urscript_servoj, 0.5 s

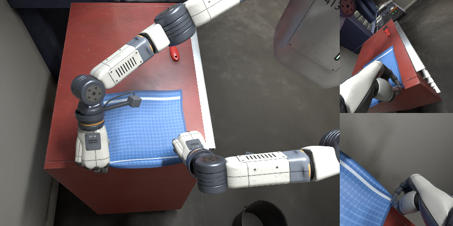R joints 60 27 -40 35 76 -61 -63, 608 -247 38, 7 -7 -100, 64 77 -1, 0, tips 16 40 123, 17 55 124, 6 45 63, -10 43 56, -22 42 51. L joints 68 -2 -80 44 105 -78 -88, 431 -85 37, 0 0 -100, 59 81 0, 0, tips 16 -40 123, 16 -55 124, 7 -45 63, -10 -43 56, -22 -42 51. Torso joints 746. Camera 684 1 721, -40 -28 -87, -66 75 6
servoj([1.0470, 0.4717, -0.6956, 0.6028, 1.3311, -1.0717, -1.1066]) # right
rq_move(255) # right
set_thumb([0.016, 0.040, 0.123]) # right
set_index([0.017, 0.055, 0.124]) # right
set_middle([0.006, 0.045, 0.063]) # right
set_ring([-0.010, 0.043, 0.056]) # right
set_little([-0.022, 0.042, 0.051]) # right
servoj([1.1870, -0.0267, -1.3925, 0.7604, 1.8285, -1.3604, -1.5400]) # left
rq_move(255) # left
set_thumb([0.016, -0.040, 0.123]) # left
set_index([0.016, -0.055, 0.124]) # left
set_middle([0.007, -0.045, 0.063]) # left
set_ring([-0.010, -0.043, 0.056]) # left
set_little([-0.022, -0.042, 0.051]) # left
set_torso([0.746])

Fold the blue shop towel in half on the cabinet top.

servoj([1.0158, 0.5521, -0.6834, 0.7353, 1.3386, -1.1199, -1.0481]) # right
set_thumb([0.017, 0.049, 0.119]) # right
set_index([0.018, 0.046, 0.121]) # right
set_ring([-0.011, 0.042, 0.056]) # right
servoj([1.2039, 0.0207, -1.4077, 0.9237, 1.8277, -1.3202, -1.4321]) # left
set_thumb([0.016, -0.049, 0.120]) # left
set_index([0.018, -0.047, 0.120]) # left
set_little([-0.021, -0.042, 0.051]) # left
